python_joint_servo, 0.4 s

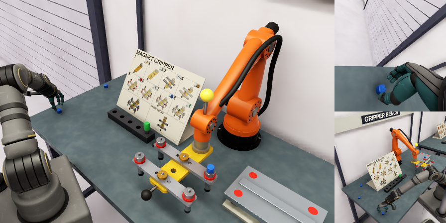R joints -86 42 -14 86 -12 19 34, 221 546 39, -2 0 -100, 57 82 -1, 38, tips 13 14 104, 18 65 105, 3 64 105. Torso joints 554. Base. Camera 128 -611 782, 42 68 -60, 86 -52 1
arm.servo_j([-1.500, 0.732, -0.241, 1.506, -0.212, 0.329, 0.592])
arm.gripper.move(0.038)
arm.move_thumb(0.013, 0.014, 0.104)
arm.move_index(0.018, 0.065, 0.105)
arm.move_middle(0.003, 0.064, 0.105)
torso.move(0.554)
base.move(0.000, 0.000, 0.000)

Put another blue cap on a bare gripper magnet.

arm.servo_j([-1.506, 0.731, -0.250, 1.518, -0.216, 0.314, 0.599])
arm.move_thumb(0.012, 0.014, 0.104)
